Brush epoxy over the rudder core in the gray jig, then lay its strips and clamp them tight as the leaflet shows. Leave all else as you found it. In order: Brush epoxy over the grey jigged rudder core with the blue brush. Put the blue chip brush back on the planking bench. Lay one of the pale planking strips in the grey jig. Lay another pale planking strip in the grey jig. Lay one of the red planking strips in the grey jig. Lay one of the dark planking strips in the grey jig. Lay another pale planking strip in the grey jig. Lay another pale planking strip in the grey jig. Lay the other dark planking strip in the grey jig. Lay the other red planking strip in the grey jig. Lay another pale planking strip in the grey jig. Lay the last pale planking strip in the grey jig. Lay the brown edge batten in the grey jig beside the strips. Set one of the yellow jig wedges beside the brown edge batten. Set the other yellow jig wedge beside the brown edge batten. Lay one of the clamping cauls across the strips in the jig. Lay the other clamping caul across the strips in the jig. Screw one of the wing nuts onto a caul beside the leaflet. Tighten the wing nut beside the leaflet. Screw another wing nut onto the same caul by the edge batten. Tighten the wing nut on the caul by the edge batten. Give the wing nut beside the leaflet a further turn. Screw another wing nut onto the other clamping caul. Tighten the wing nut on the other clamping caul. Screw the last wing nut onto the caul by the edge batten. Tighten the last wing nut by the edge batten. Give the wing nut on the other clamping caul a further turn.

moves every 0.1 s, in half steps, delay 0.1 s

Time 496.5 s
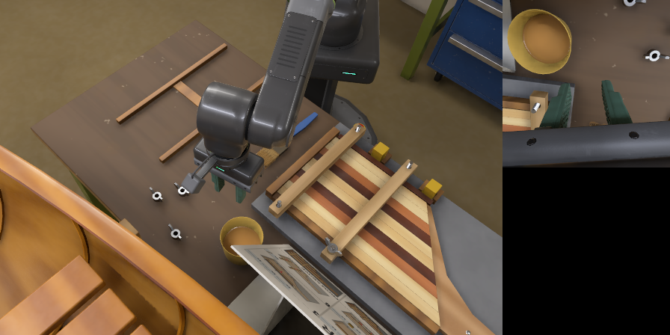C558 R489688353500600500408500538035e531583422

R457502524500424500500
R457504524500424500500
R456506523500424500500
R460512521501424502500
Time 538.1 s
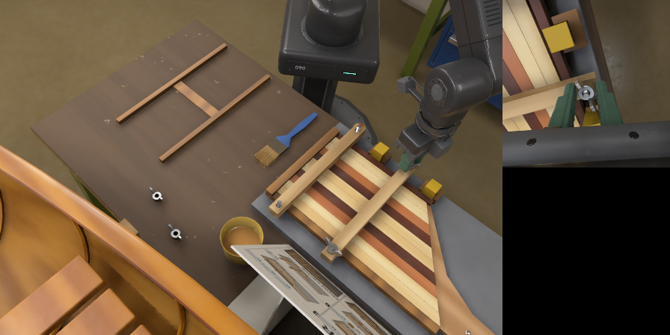C558 R581696374500600500583500556044e574571438

hold
hold
hold
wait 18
R499498502499456498500
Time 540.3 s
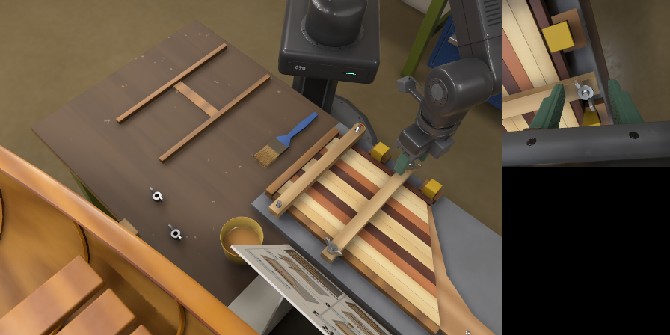C558 R581696374500600500582500557050e574572438

R499498502499414498500
R498498501500398500500
R498498501500396500500
R501498502500396500500
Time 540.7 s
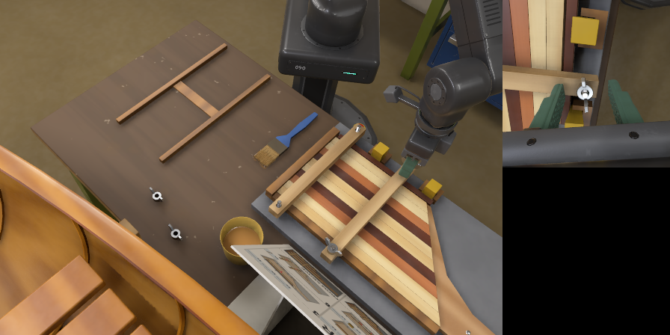C558 R581696374500600500535500594050e574571438

R499498502500398500500
R499498502500398500500
R499498502500396500500
R501500502500396500500
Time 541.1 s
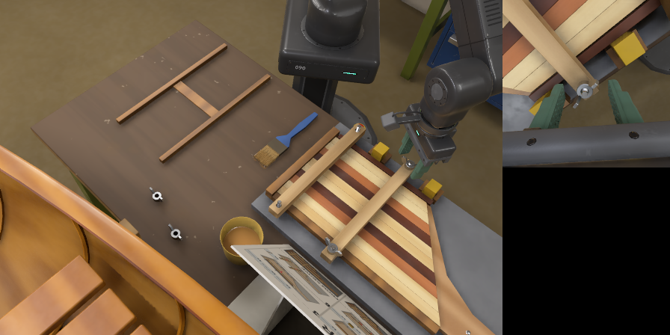C558 R581696374500600500459500591050e574571439

R499500502500396500500
R499498502500396500500
R499498502499398498500
R499498502500398500500
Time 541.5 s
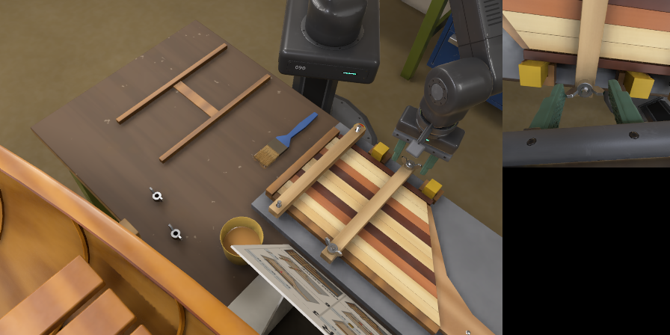C558 R581696374500600500406500535050e574571439

R498498501500396500500
R501498502500396500500
R499500502500404500460
R499500502500440500460
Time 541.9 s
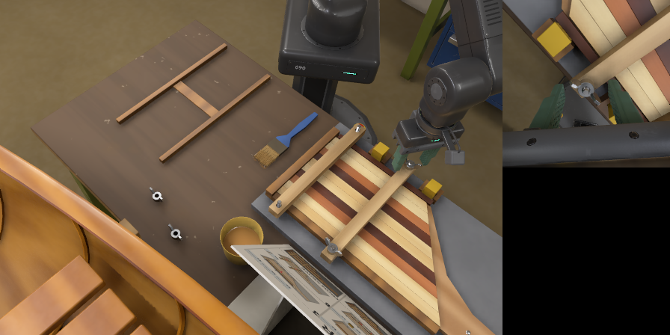C558 R581696374500600500409500460050e574571439

R498498501500478500460
hold
R499498502500500500469
hold
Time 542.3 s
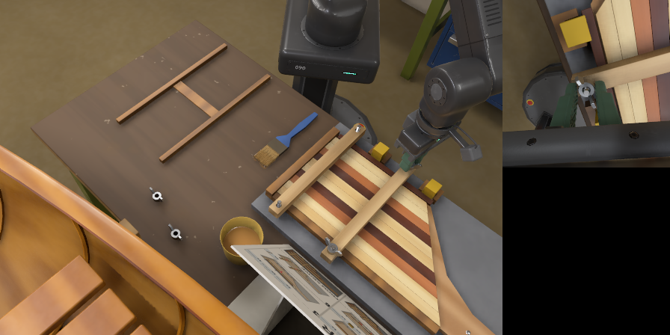C558 R581696374500600500417500444017e574571438

hold
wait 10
R501498502500544500504
R501498502500590500500
R499498502500608500500
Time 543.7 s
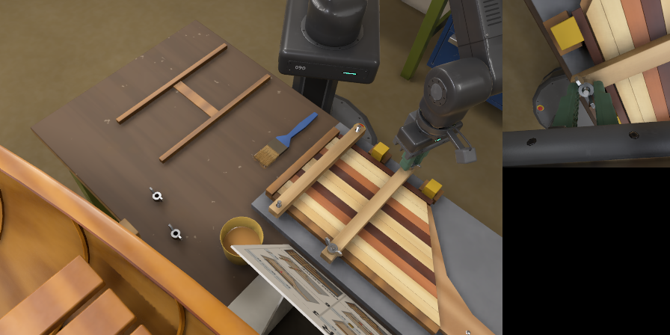C558 R581696374500600500404500473016e574571438

R499498502500608500500
R499498502500608500500
R499498502500608500500
R497498503500608500500
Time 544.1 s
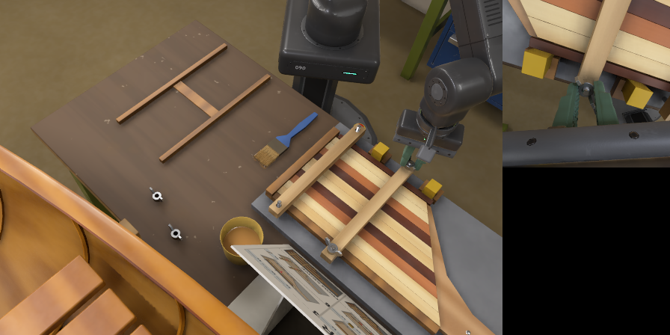C558 R582696374500600500415500552017e574571438

R497498503500610500500
R497498503500610500500
R497498503500600500500
R495498505500562500500
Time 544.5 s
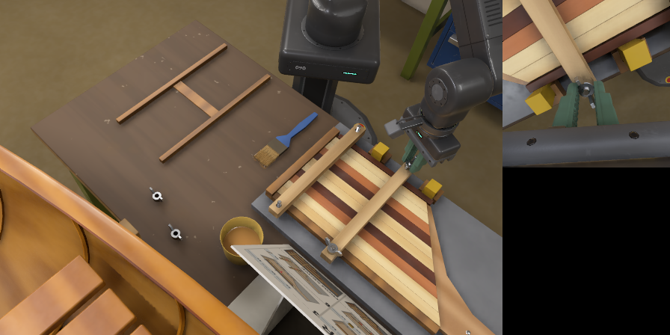C558 R582696374500600500478500597017e574571438

R495498505500524500500
hold
hold
hold
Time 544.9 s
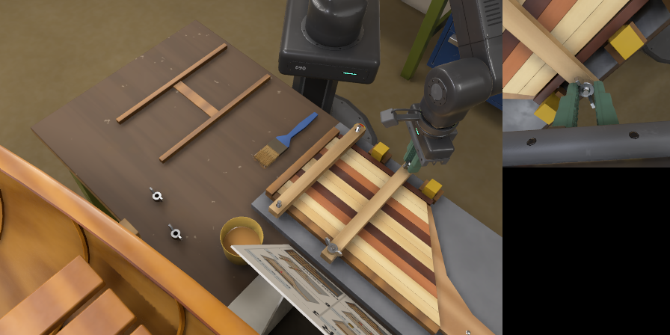C558 R582696374501600500488501599017e574571439

hold
hold
hold
hold
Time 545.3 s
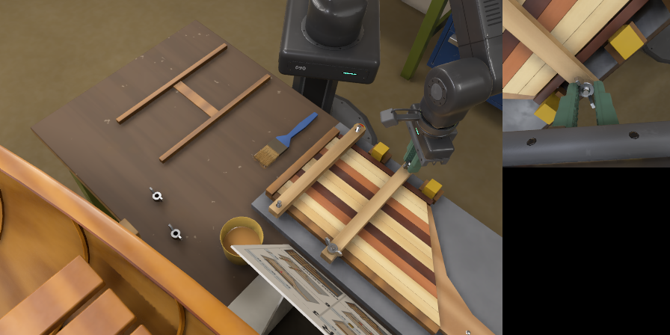C558 R582696374501600499488501599017e574571439

hold
hold
hold
R495498505502536501500
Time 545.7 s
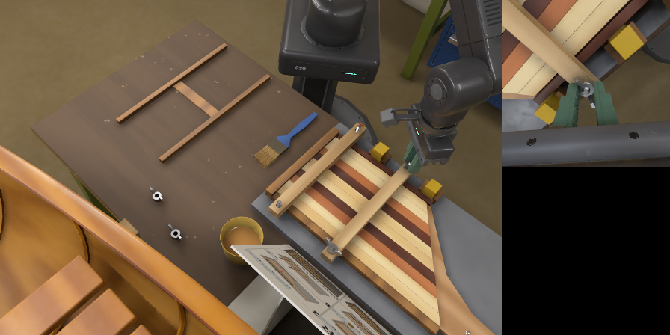C558 R582696374501600499488501599017e574571439

R495498505502572501500
R495498505502586501500
R495498505501582502500
R495498505501552502500
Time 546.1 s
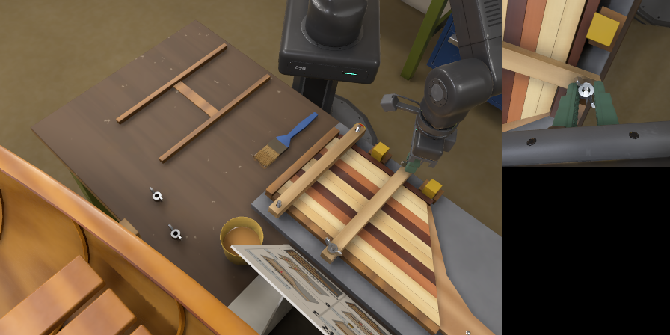C558 R582696373500600500544500590017e574571438

hold
R498498507502504499504
hold
hold
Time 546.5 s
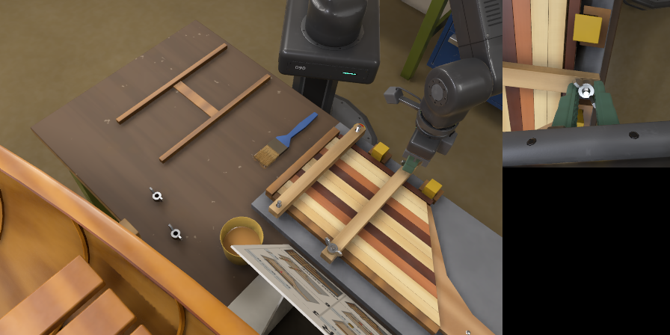C558 R581696374500600500551500586017e574571438

hold
hold
hold
hold
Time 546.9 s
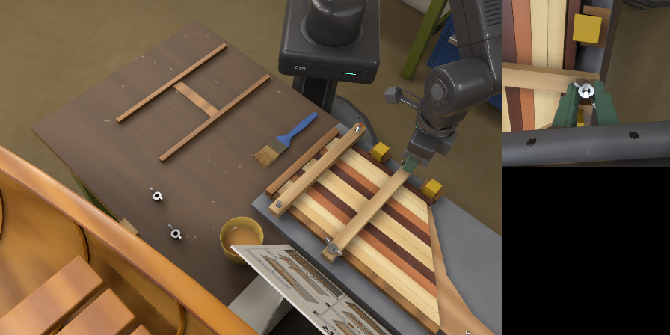C558 R581696374500600500551500586017e574571438

hold
hold
hold
hold
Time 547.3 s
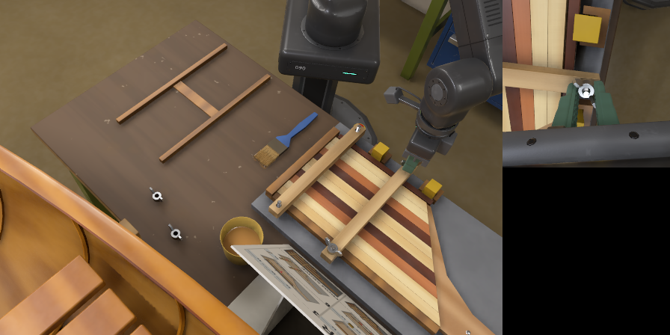C558 R581696374500600500552500586017e574571438

hold
hold
R497498505500500500532
hold
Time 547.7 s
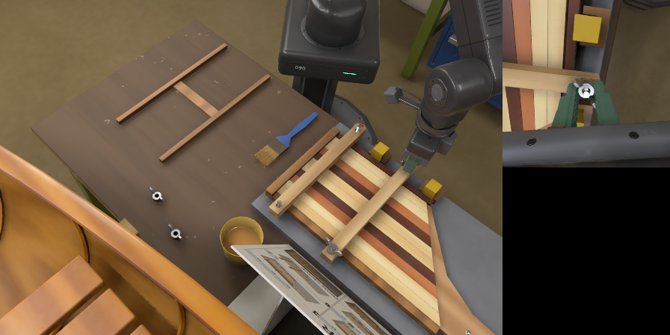C558 R581696374500600499552501586017e574571439

hold
hold
hold
hold
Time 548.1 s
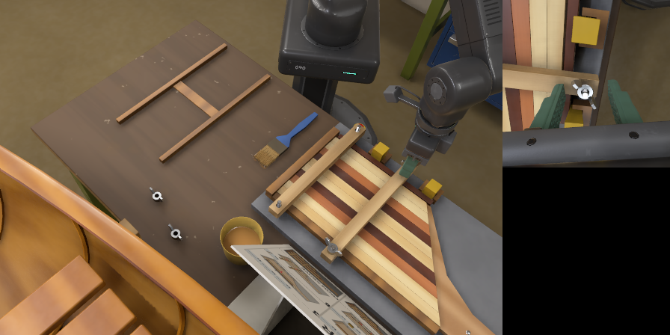C558 R581696374500600500552500586049e574571439

R499500502502494499500
R499498502500460500500
R501498502500420500500
R501498502500402500500
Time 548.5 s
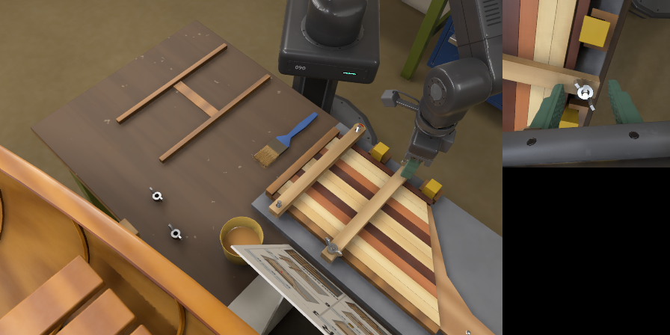C558 R581696374500600500523500597049e574571438

R499500502500398500500
R499498502500396500500
R499498502500396500500
R499498502500396500500
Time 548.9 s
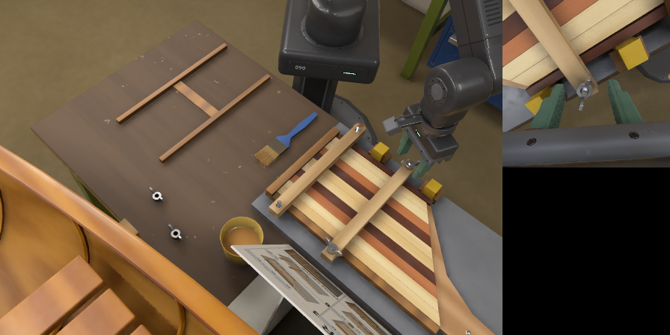C558 R581696374500600500448500586049e574571439

R499498502500398500500
R498498501500398500500
R498500501500396500500
R499500502500396500500
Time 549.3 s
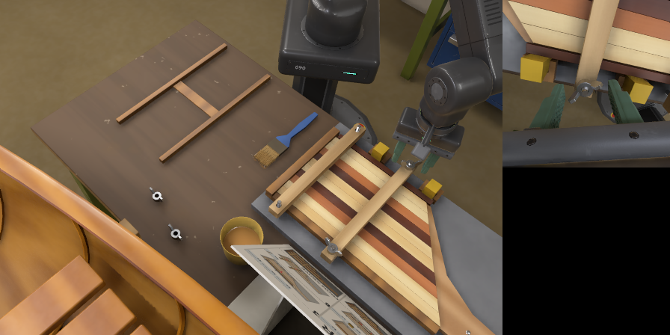C558 R581696374500600500403500524049e574571438

R501498502500396500500
R501498502500398500500
R499498502500398500500
R499498502500396500500
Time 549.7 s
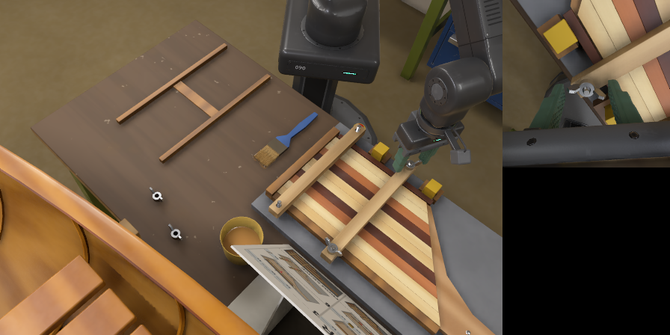C558 R581696374500600500414500449049e574571439

R499498502500400500460
R499498502500436500460
R499500502500474500460
hold
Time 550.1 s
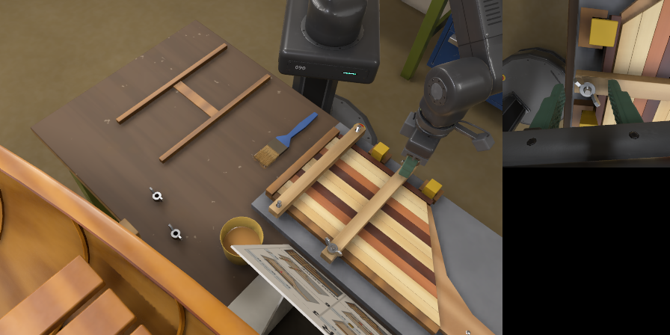C558 R581696374500600500448500414049e574571439

hold
R498498501500502500469
R501498504
hold
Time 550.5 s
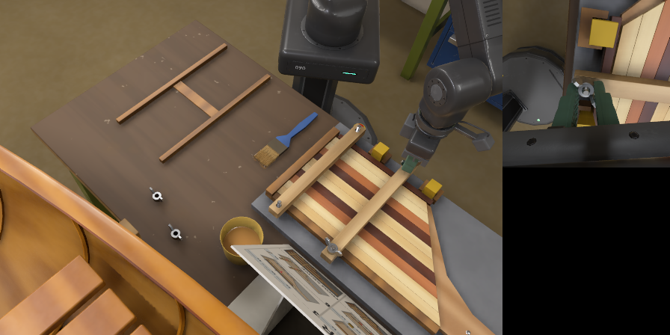C558 R581696374500600500449500414017e574571438

hold
hold
hold
hold
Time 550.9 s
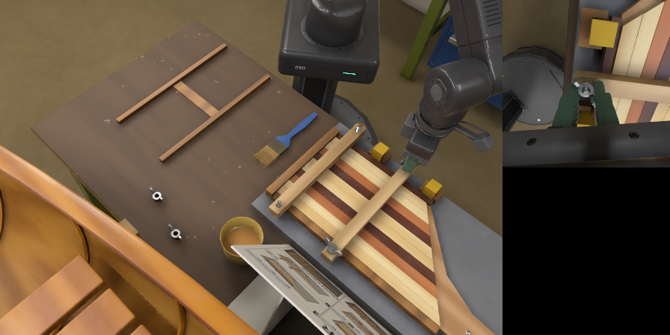C558 R581696374500600500449500414017e574571438

hold
hold
hold
hold
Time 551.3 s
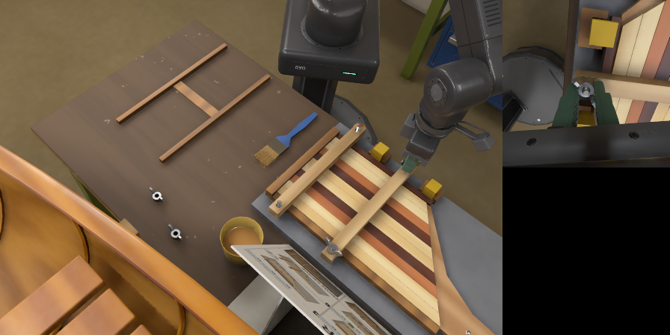C558 R581696374500600500449500414017e574571438

R501498504500532500504
R501498504500564500500
R501498504500576500500
R501498504500574500500
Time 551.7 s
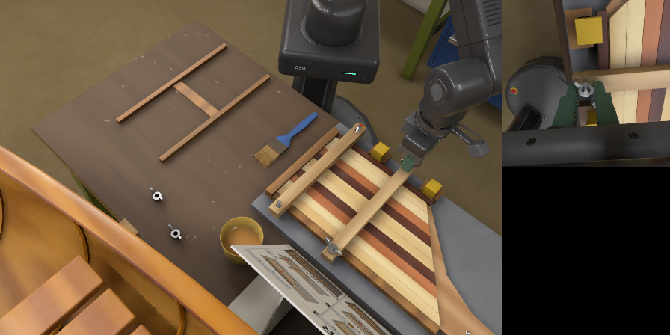C558 R581696374500600500422500438018e574571438

R499498504500548500500
R499498504500520500504
hold
hold
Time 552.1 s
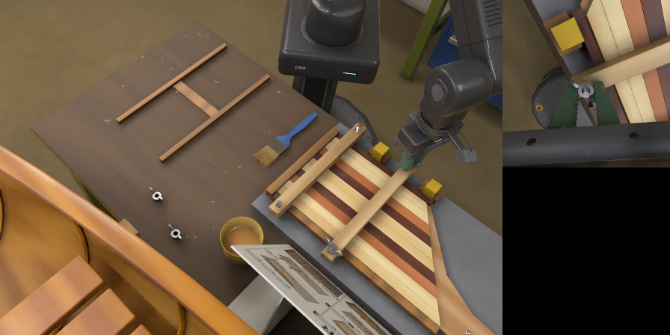C558 R581696374500600500411500454018e574571438

hold
hold
hold
hold
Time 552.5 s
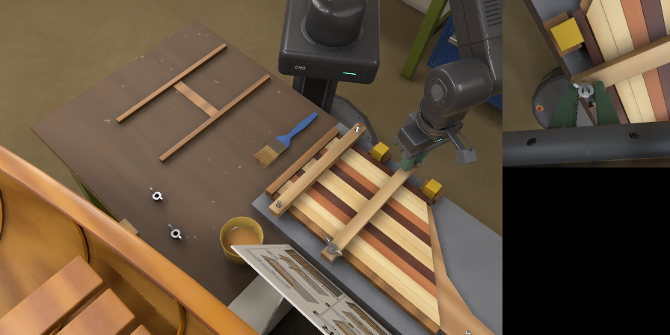C558 R581696374500600500411500455018e574571438

hold
hold
hold
hold
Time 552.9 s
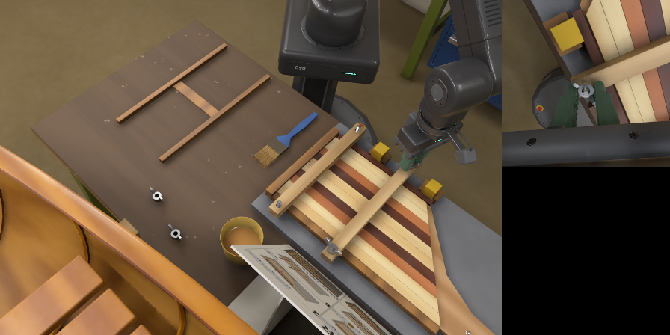C558 R581696374500600500411500455018e574571438

hold
hold
hold
hold
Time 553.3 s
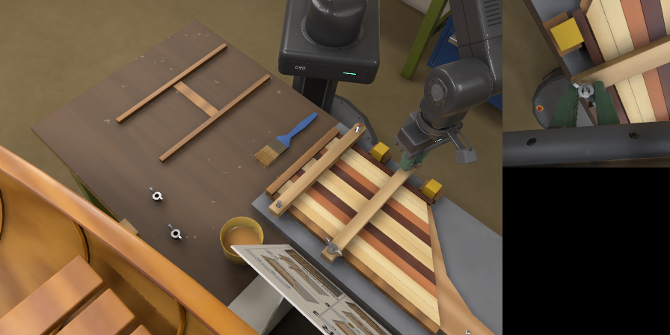C558 R581696374500600500411500455018e574571438

hold
hold
hold
hold
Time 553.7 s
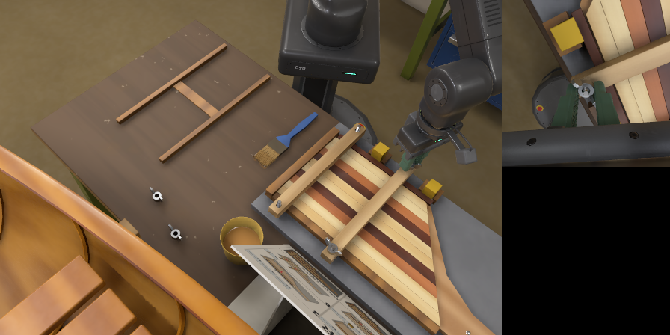C558 R581696374500600500411500455018e574571438

hold
hold
hold
hold
